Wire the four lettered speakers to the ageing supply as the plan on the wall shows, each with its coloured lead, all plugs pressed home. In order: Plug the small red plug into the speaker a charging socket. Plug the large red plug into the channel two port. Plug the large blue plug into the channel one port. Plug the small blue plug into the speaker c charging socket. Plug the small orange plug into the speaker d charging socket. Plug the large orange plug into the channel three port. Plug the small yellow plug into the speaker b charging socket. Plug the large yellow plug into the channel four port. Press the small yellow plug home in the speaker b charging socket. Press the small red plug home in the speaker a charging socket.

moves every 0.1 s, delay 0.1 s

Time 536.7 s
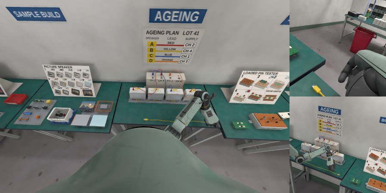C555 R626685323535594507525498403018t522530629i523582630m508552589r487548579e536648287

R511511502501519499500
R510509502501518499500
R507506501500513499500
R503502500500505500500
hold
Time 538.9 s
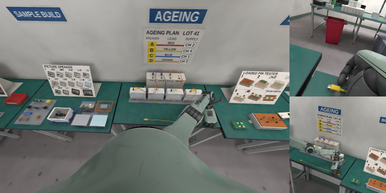C555 R638700324537593493486499401008t522537627i524577630m508552590r487548580e559621304

Ri500495500
Ri501495500
Ri501495500
Rt499502501i500495500
Ri500495500
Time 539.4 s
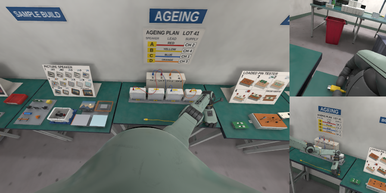C555 R638700324537593493486498401002t523540628i525569631m508552590r487548580e559621304

Rt500499501i500499500
Rt500501499i501498498m500500498r500500498
Rt500504498i501496497m500499496r500500496
hold
Rt500505499m500500496r500500496
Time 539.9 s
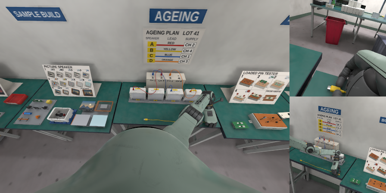C555 R638700324537593493486498401000t523540627i525567630m508552587r487548577e559621304

Ri501496498m500500496r500500497
Rm500500496r500500497
Rm500500496r500501497
Ri500495498m500500496r500501497
hold
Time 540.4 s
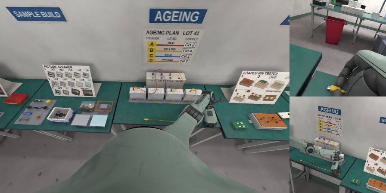C555 R638700324537593493486498401000t523541627i525567630m508552581r487549572e559621304

Rm500500497r500501497
R499502499
R499500499m500501498r500501498
R499497499m500502498r500501498
R499492499
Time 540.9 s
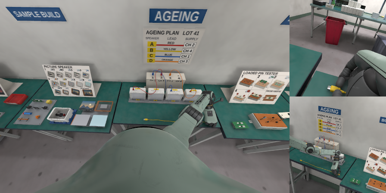C555 R638699324537593493486498401000t523540627i525567630m508552577r487550569e558621303

R500488500t500503500i501497499r500501499
R500488500t500502500i500498499m500500501r500500501
R500493500m500500503r500499503
R500498500500501500500m500499504
Rr500499503
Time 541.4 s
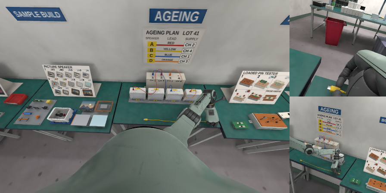C555 R638695324537593493485498401001t523540628i525567631m508553578r487550569e556625302

hold
R499499500500499500500
R496495502500495500500
R493490505500491500500
R490488507500488500500m500500501r500500501
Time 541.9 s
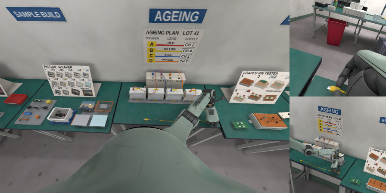C555 R637693325537593495490498401000t523540628i525567631m508553580r487550571e555627301

R488489508500485500500t500503499
R486490509500483500500t500504498i501497498m500501500r500501499
R483489511500481500500i501496498m500501498r500501497
R481488512500478499500t500504498m500501497
R480487513500476499500t501505498i501495497m500501497r500501497
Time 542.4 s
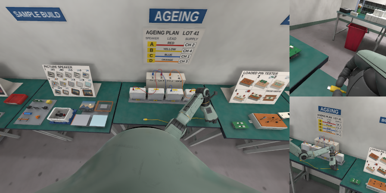C555 R630687330536593505518499402000t522541628i525567631m508553580r487551571e541642294

R478486515499473500500
R476486517499470500500i501494497m500500498
R475486517499468500500
R473485515499467501500
R471486513498467502500
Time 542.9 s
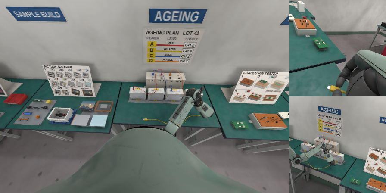C555 R617680339529593522566498425000t523541628i525567631m508554576r486552568e526654283

R471487512496467502500
R470487510495468501500
R468487508494468501500
R466488507493468501500
R466488507493468501500
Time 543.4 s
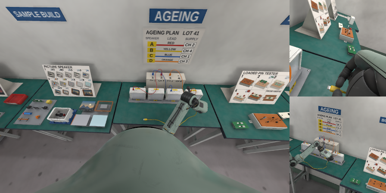C555 R597671345509596525599495484000t523541628i525567631m508554576r486552568e517660272

R467487509494468500500
R468488509494468499500
R468487508493468499500
R467487507493467498500
R467488509494468496500
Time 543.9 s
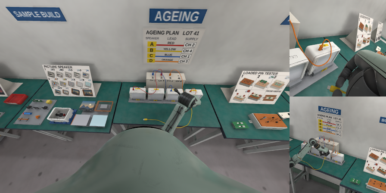C555 R578664349499599513589495545000t523541628i525567631m508554576r486552568e514662269

R468489510494469495500
R469490511493469493500
R469492511493470491500
R469494512494471488500
R470494512495471486500
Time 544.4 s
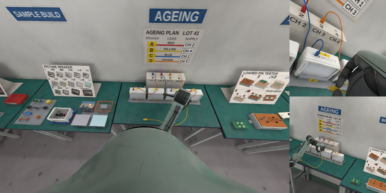C555 R561659354511599502547493588000t523541628i525567631m508554576r486552568e512662270

R470495512496472486500
R470496512498472485500
R471496511500472484500
R472496511501472484500
R471496510503472484500
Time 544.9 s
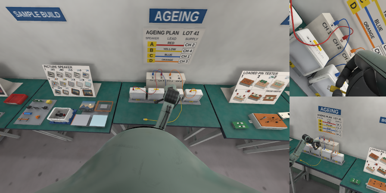C555 R548656360536593509498492600000t523541628i525567631m508554576r486552568e507663268

R471496510506472485500
R472497510507472486500
R473497511508472487500
R475499512510471488500
R476501514512471489500
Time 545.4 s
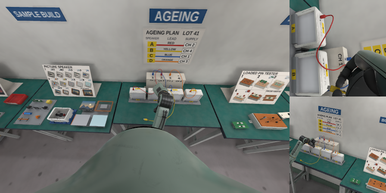C555 R532653368548575545440491579000t523541628i525567631m508554576r486552568e502665260

R479503516513471490500
R481505517513471492500
R483507519514472494500
R485508521514473496500
R487510519513475497500
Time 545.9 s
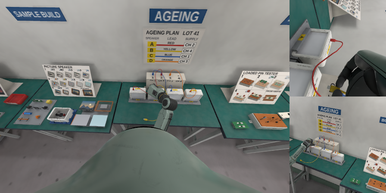C555 R520654378528554579408491539000t523541628i525567631m508554576r486552568e502665257

R491512517511480498500
R494512513508486499500
R496511510505490500500i500495498
R497512507t500503499i500497499m500500501
R499510504i500498499m500500503r500499502
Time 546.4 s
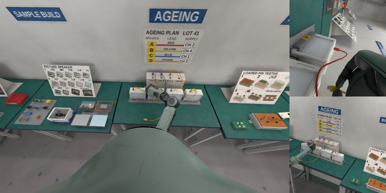C555 R514659388499537593401490503000t523541628i525567631m508554576r486552568e507664264

R500506501m500499504r500499503
R500502500r500499503
Rt500502499m500500502r500499502
hold
hold
R501502500500499499500
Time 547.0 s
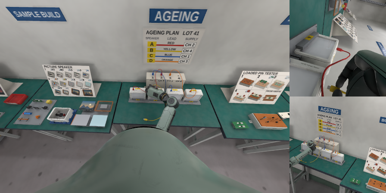C555 R514662389499537593401490503000t523541628i524567631m508553580r487550571e507664264

R502504500499499498500
R502505500498500498500
R501504501
R500502500499500499500
hold
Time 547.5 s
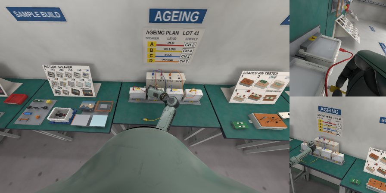C555 R515664389500539592400493503000t523541628i524567631m508553580r487550571e507664265

R500500500
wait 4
R499501500
hold
R500502500
hold
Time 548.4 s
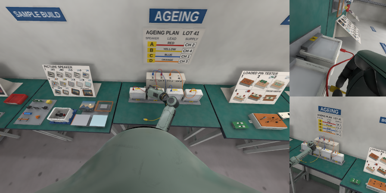C555 R514664389500539592400493503000t523541628i524567631m508553580r487550571e507664265

R500502501
hold
R500500500
Rt500502500i501496499m500500501r500500501
hold
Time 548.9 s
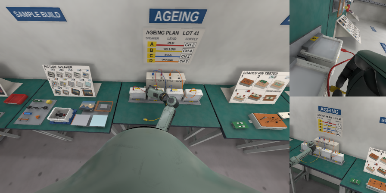C555 R515665389500539592400493503000t523541628i524567631m508553580r487550571e507664265

hold
hold
hold
hold
R500500500
R500498500
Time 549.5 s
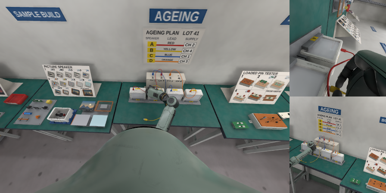C555 R515665389500539592400493503000t522541629i525567632m508553581r487550572e507664265

R501498499
R501498498
R501499498
R500500499
R500501500
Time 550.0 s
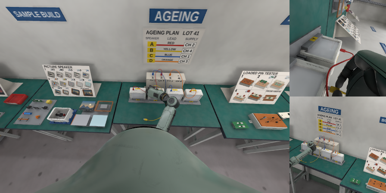C555 R515664388500539592400494503000t522540629i525567632m508553581r487550572e507664265

R500501500
R500501500
R500502500
hold
R500500500
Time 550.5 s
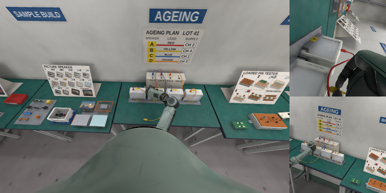C555 R515665388500539592400493503000t522540629i525567632m508553581r487550572e507664264

hold
hold
hold
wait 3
R500499500
R500497500
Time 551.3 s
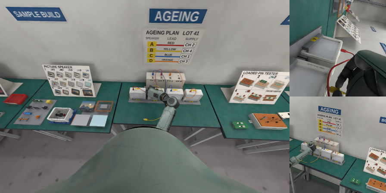C555 R515665388500539592400494503000t522540629i525567632m508553581r487550572e507664264

R499497500
R499499499
hold
hold
R500501500
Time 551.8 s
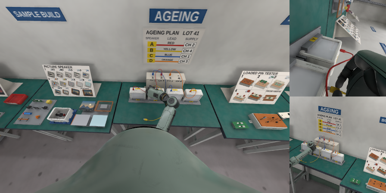C555 R515664388500539592400494503000t522540629i525566632m508553581r487550572e507664264

hold
R500501499
R500501499t501503498i500498498
R500501500
R500501500
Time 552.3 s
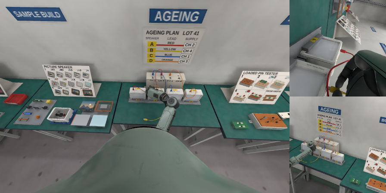C555 R515665388500539592400493503000t523541628i525567631m508553581r487550572e507664264

R500502500
hold
R500499500
Rt501503500
Rr500500499
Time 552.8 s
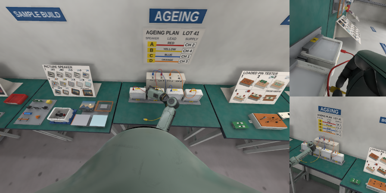C555 R515665388500539592400494503000t523541628i525567631m508553581r487550572e507664264

hold
R500500500
hold
hold
Rr500500501
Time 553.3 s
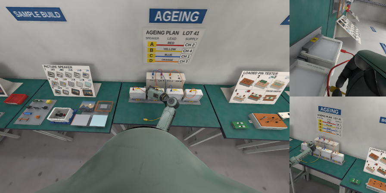C555 R515665388500539592400493503000t523541629i525567631m508553581r487550571e507664264

R500499500t500504498i501495498m500500499r500501500
R500498500m500500497r500501498
R500498500t500505498r500501497
R500498501500500498500m500500497r500501497
R500499501500500497500m500501498
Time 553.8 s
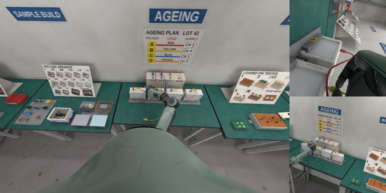C555 R515664388500539592400494503000t523541629i525567631m508553578r487551569e507664264

R499499500500500498500t500505497m500501498
R499500500500500499500
hold
hold
hold
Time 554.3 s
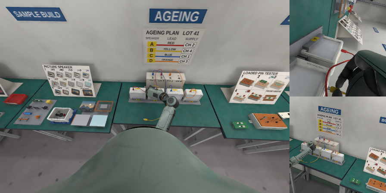C555 R515664388501539592400497503000t523541628i525567631m508554576r487552568e507664264

R501500500500499500500
R501499500500497500500
R501499500500495500500
R501500500500494500500
R501500500500495500500
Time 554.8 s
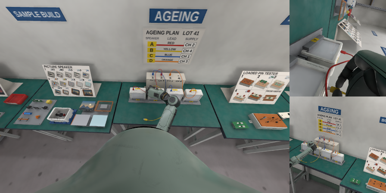C555 R515664388496539592400497497000t523541628i525567631m508554576r487552568e508663266

R500501500
hold
R500502500
hold
R500501500
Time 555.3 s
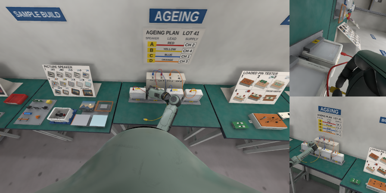C555 R515664388493539592400497494000t523541628i525567631m508554576r487552568e509663268

R500501500
R500501500
R500501500
R500502500
hold
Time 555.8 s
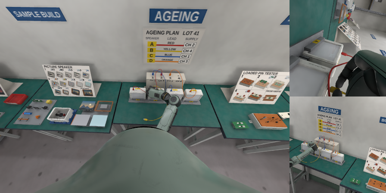C555 R515665388493539592400497494000t523541628i525567631m508554576r487552568e509663268

R500500500t500506498i501494497r500500499
Ri501493497
hold
Rt501506497
hold
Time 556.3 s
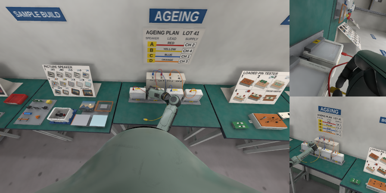C555 R515665388493539592400497494000t522541629i524567632m508554576r487551567e509663268

hold
Rt501505498i501495497
R499500500
R499500500500502500500
R499501500500503500500t501505497
